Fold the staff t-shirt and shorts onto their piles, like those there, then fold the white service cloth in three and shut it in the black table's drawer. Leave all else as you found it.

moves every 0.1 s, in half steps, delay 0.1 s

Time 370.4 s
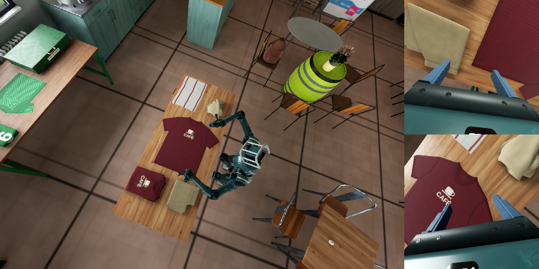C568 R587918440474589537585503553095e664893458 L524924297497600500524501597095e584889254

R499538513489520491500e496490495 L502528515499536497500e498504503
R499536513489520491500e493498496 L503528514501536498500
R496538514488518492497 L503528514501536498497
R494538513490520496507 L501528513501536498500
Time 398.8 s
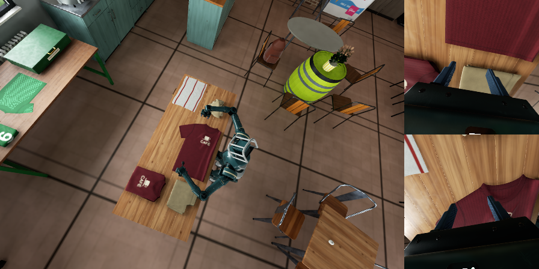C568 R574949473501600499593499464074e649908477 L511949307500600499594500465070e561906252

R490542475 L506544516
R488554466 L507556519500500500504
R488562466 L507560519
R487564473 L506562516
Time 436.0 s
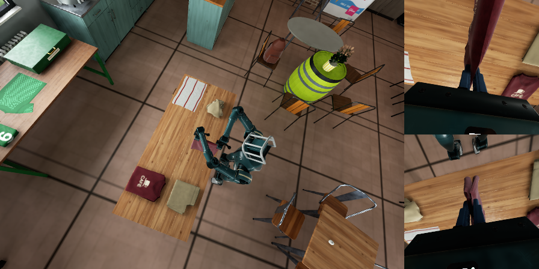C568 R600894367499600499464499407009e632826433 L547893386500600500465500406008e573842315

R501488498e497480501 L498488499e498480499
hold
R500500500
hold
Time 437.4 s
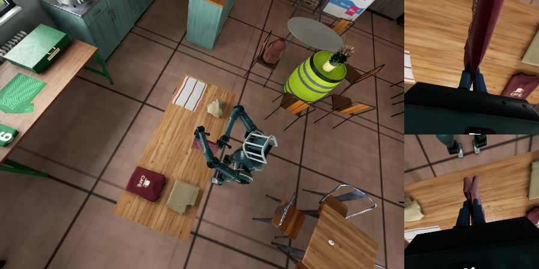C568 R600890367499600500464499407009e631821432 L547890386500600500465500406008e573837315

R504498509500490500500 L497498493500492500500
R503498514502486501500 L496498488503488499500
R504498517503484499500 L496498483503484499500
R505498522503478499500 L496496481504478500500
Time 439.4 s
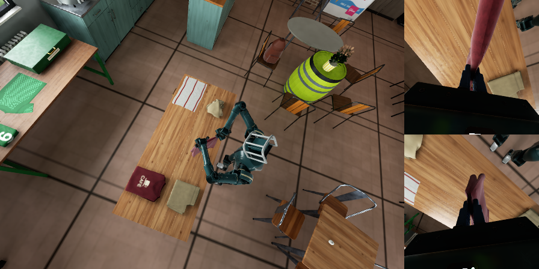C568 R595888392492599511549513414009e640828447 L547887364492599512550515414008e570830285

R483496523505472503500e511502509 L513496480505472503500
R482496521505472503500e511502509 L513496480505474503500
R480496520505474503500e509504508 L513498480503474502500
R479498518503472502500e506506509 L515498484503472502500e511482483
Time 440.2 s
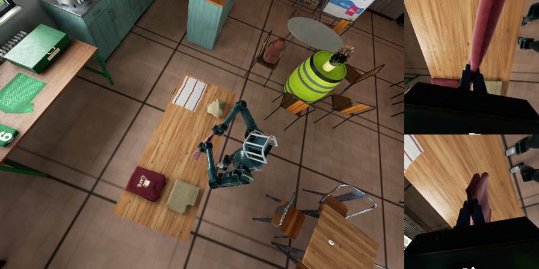C568 R586887401483598511578520441009e643831451 L553886356482598512579522442007e573824275

R475496513502474504500 L517496487502474504500
R478498512502478504500 L516496489503476502500
R482498510502480504500 L514498490502480501500e511484498
R487498506501484503500 L512498493500486500500
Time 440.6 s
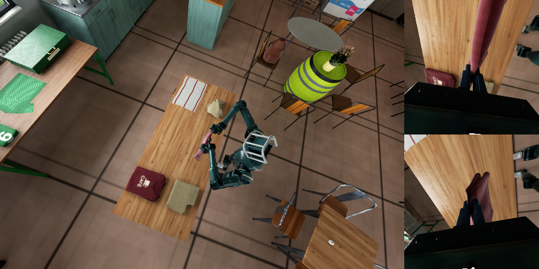C568 R581886403478597509587524457009e644833452 L557885353477597511587525458007e575822273

R491498504501490503500 L509498496500490500500
R494498501502494501500
R497500501
hold
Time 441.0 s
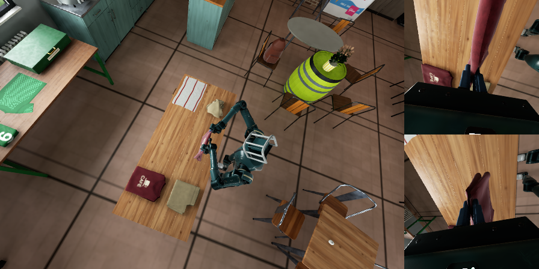C568 R579886404476597508589525463009e644834453 L558885352476597509590525463007e577820273

R500500500
hold
L500500500501498503500
hold
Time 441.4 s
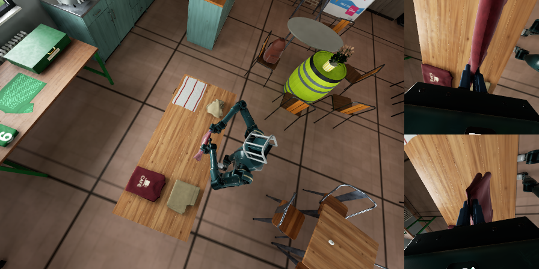C568 R579886404476597508589525463009e644834453 L558885352476597509590525463007e577820273

L501498498500500500500
hold
L500500500
hold
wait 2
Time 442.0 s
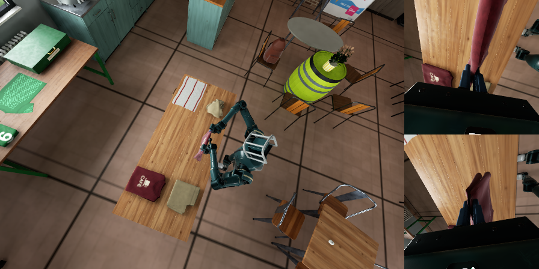C568 R579886404476597508589525463009e644834453 L558885352476597509589526464007e577819273

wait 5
B500501500
B500503500
B500504500
B500505500
B500505500
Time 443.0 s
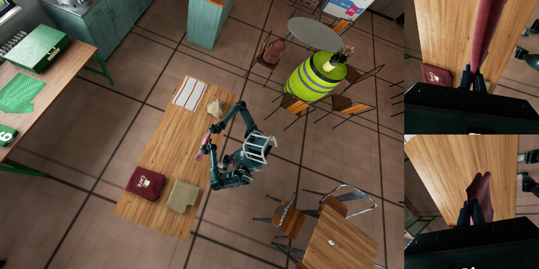C568 R578886403476597508589525463009e644834452 L558885351476597509589526464007e576819272

B500506500
B500508500
B500509500
B499510500
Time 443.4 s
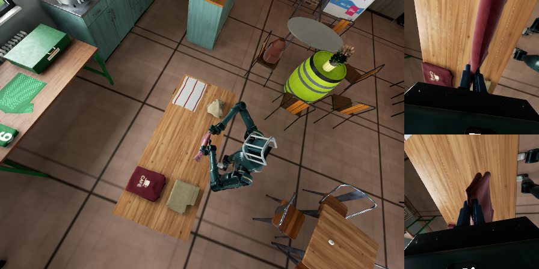C568 R577886400476597508589525463009e643834449 L557885348476597509589526463007e575819269

B499511500
B499512500
B500513500
B500514500
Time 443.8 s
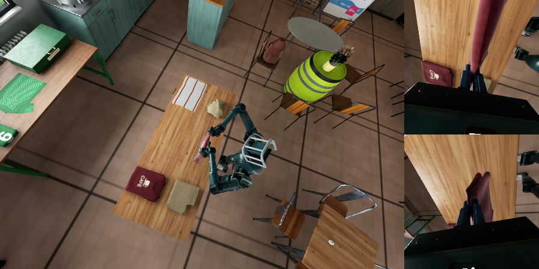C568 R575886395476597508589525463009e641834445 L555885344476597509589526463007e574819265

B499515500
B499517500
B499518500
B499518500
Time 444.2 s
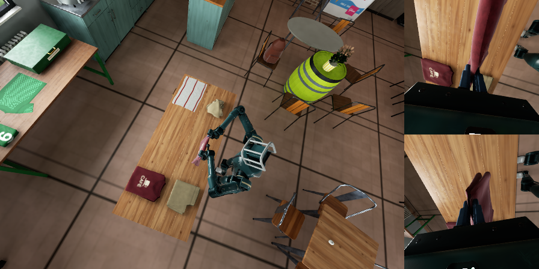C568 R573886389476597508589525463009e639834439 L553885337476597509589526463007e572819259

B499519500
B499520500
B499521500
B499522501
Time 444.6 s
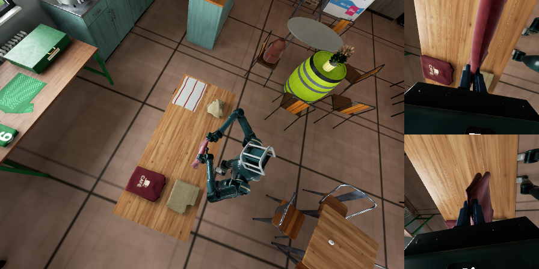C568 R570886381476597508589525463009e636834431 L550885329476597509589526463007e569819251

B499523501
B499524500
B499525500
B499525500
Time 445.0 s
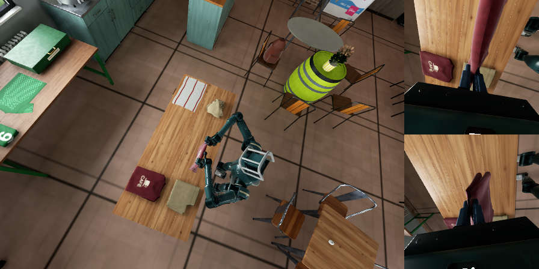C568 R567886372476597508589525463009e633834421 L547885321476597509589526464007e565819241

B499526500
B499527500
B499528500
B499529500
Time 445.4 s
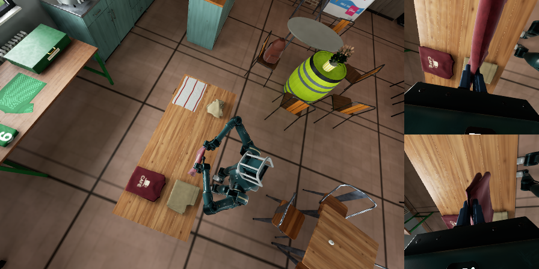C568 R563886360476597508589525463009e629834411 L543885308476597509589526464007e562819231

B499530500
B499531500
B498531500
B498532500
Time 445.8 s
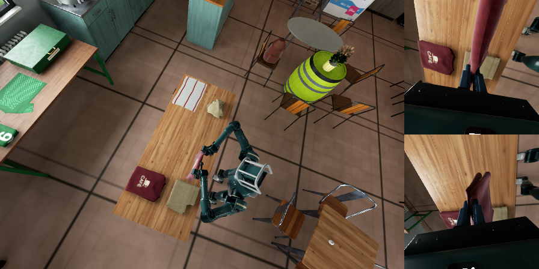C568 R558886348476597508589525463009e624834398 L538885296476597509589526464007e557819218

B499533500
B499533500
B498534500
B498534501
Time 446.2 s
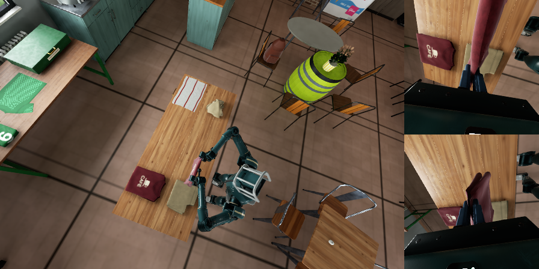C568 R553886334476597508589525463009e619834385 L533885282476597509589526464007e552819205

B499535501
B499536500
B498536500
B498537500
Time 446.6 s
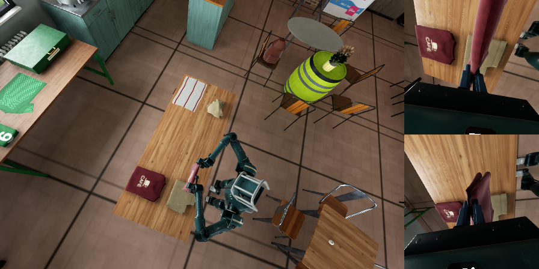C568 R548886319476597508589525463009e614834371 L528885268476597509590526464007e547819190

B498537500
B499538500
B499538500
B498539500
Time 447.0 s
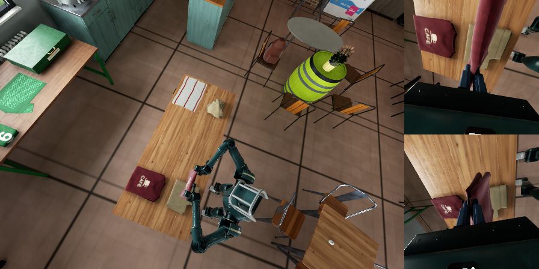C568 R543886304476597508589525463009e609834355 L522885252476597509590526464007e542819175

B498539500
B498539500
B498540500
B498540501
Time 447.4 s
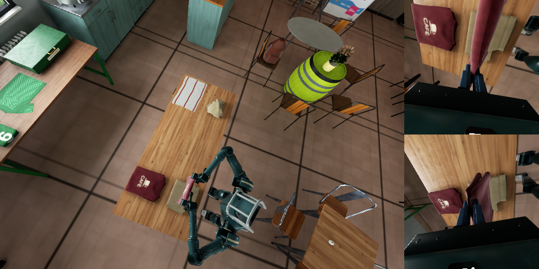C568 R537886288476597508589525463009e603834339 L517885236476597509590526464007e536819159

B499540501
B499540500
B498541500
B498541500
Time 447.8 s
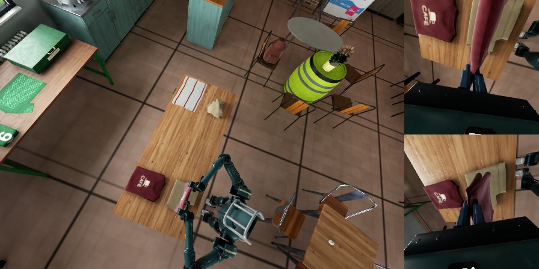C568 R531886271476597508590525463009e597834323 L511885220476597509590526464007e530819142

B498542500
B498542500
B498541500
B498541500
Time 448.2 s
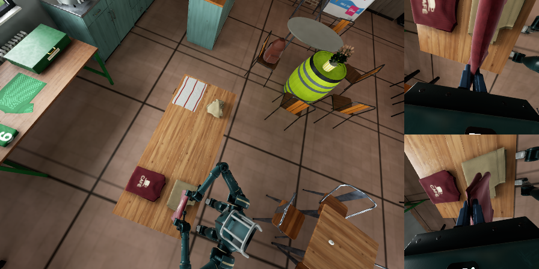C568 R525886254476597508590525463009e591834305 L505885202476597509590526464007e524819125

B498541500
B498542500
B498542501
B498542501
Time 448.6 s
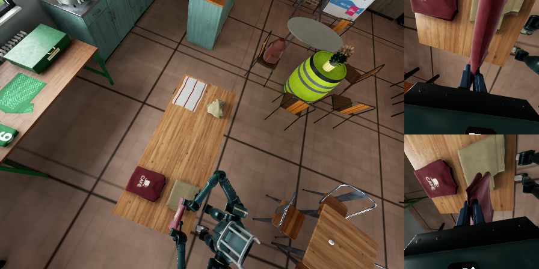C568 R519886237476597508590525463009e585834288 L499885185476597509590526464007e518819108

B499542500
B499541500
B498541500
B498541500
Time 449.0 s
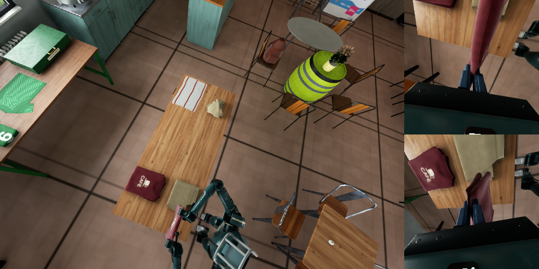C568 R512886220476597508590525463009e578834271 L492885168476597509590526464007e512819091

B498541500
B498541500
B498541500
B498541500
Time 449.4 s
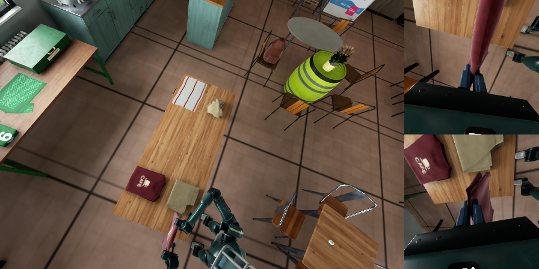C568 R507886205476597508590525463009e572834254 L487885153476597509590526464007e506819074

B498540501
B499539501
B499539500
B498540500
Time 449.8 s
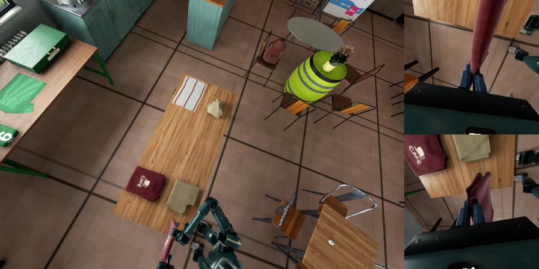C568 R501886188476597508590525463009e566834238 L481885136476597509590526464007e500819057

B498539500
B498539500
B498538500
B498537500
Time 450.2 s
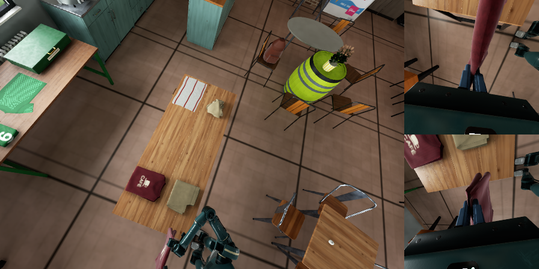C568 R495886170476597508590525463009e561834221 L475885118476597509590526464007e495819041

B499537500
B499537500
B499536500
B498535500
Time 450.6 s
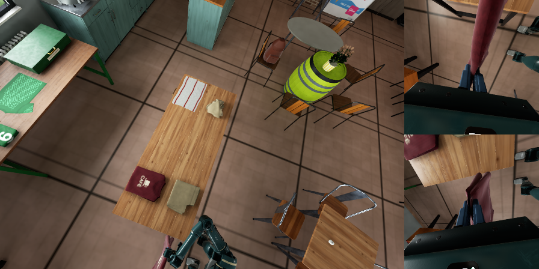C568 R489886155476597508590525463009e555834206 L470885103476597509590526464007e489819025

B498534500
B498534501
B499534501
B499533500
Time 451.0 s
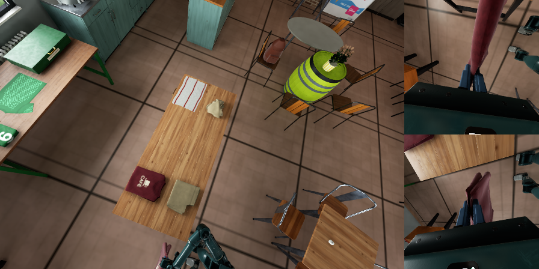C568 R485886140476597508590525464009e550834192 L465885088476597509590526464007e484819011

B499532500
B498531500
B498531500
B499530500
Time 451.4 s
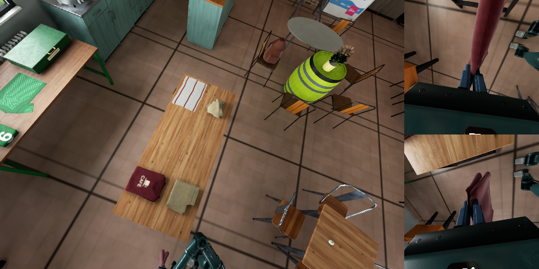C568 R480886127476597508590525464009e545834178 L460885075476597509590526464007e480819000

B499529500
B499529500
B499528500
B499527500
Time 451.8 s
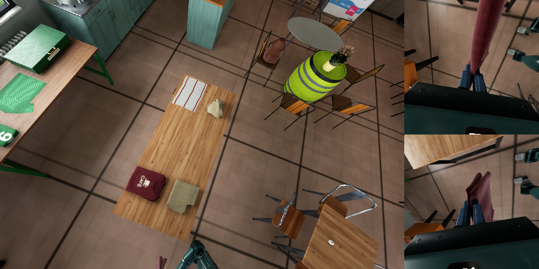C568 R476886115476597508590525464009e541834166 L456885063476597509590526464007e475819000

B499526500
B499525500
B499524500
B499523500
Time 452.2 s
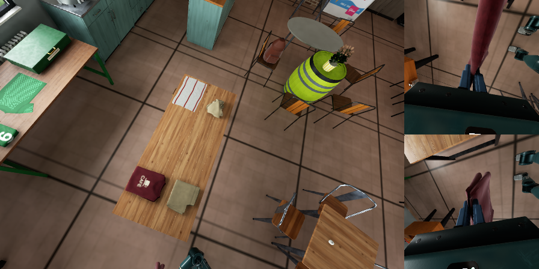C568 R472886104476597508590525464009e537834155 L452885053476597509590526464007e472819000

B499522500
B499521501
B499521501
B499520500
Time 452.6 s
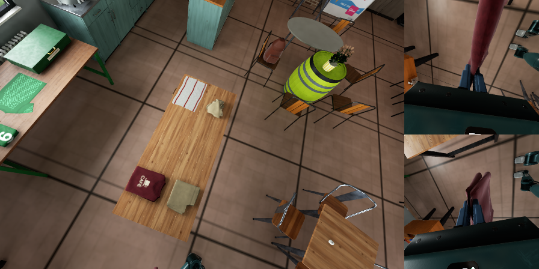C568 R469886095476597508590525464009e534834146 L449885043476597509590526464007e468819000

B499519500
B499517500
B499516500
B499516500
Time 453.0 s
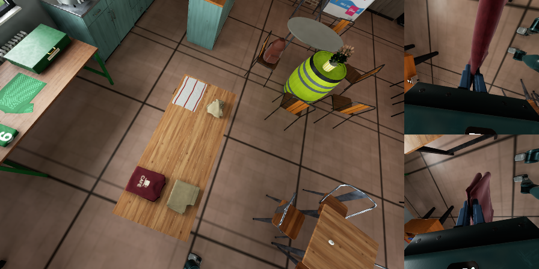C568 R466886088476597508590525464009e531834138 L446885036476597509590526464007e466819000

B499515500
B500514500
B500512500
B500511500
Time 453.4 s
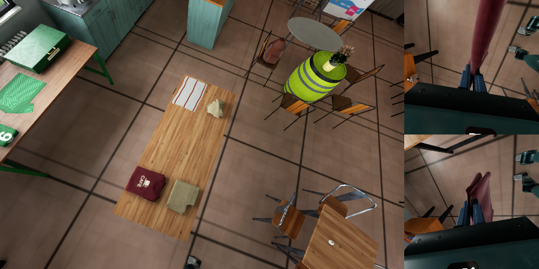C568 R464886082476597508590525464009e529834132 L444885030476597509590526464007e464819000

B499510500
B499510500
B500509500
B500507500
